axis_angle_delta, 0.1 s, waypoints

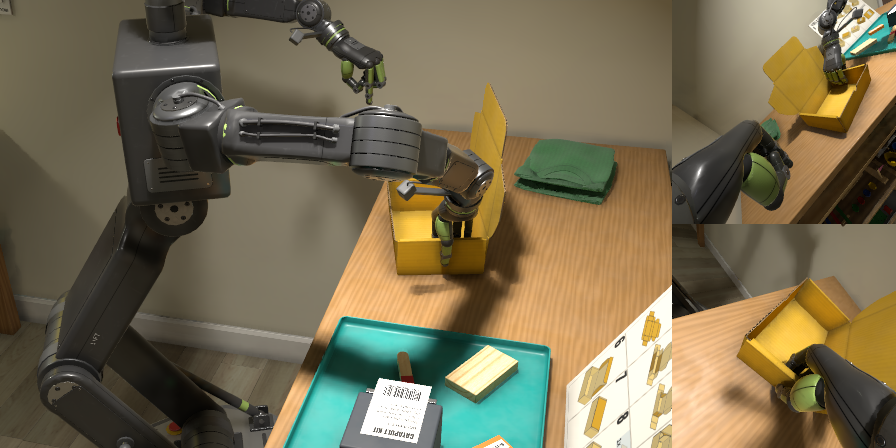R 477 -148 878, -1 -17 -99, 7 98 -17, 5, tips 16 47 122, 21 67 125, 4 67 125, -12 65 121, -27 64 109. L 426 297 1022, 19 -18 -97, -70 66 -26, 0, tips 21 -44 81, 18 -48 125, 6 -43 74, -10 -40 67, -22 -38 60. Base. Camera 67 -1422 1732, 14 85 -50, 98 -17 -2

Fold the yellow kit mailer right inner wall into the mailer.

right position: 0.1 0.1 0.0; rotation: -0.41 0.10 0.90 0.6; gripper: 0.0; thumb: 0.1 1.6 -0.8; index: 0.0 -1.1 -0.3; middle: 0.0 -0.2 0.0; ring: 0.1 -0.1 0.0; little: 0.0 0.1 0.0
left position: 0.0 -0.1 0.0; thumb: 0.0 0.0 0.0; index: 0.0 -0.1 0.1; middle: 0.0 0.0 0.0; ring: 0.0 0.0 0.0; little: 0.0 0.0 0.0
base: 0.0 0.0 0.0
